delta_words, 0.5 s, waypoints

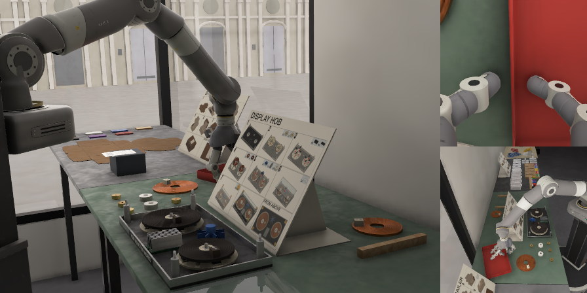R 9 411 1586, 0 100 0, 78 0 62, 29, tips 0 -27 176, 30 122 160, 0 25 178, -30 117 164. Base. Camera 1292, -1 19 98, 100 4 0

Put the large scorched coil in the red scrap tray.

R left 10 up 54 near 17 ccw 1 open 1t500500500i500503497m500500500r500507494 B500500500
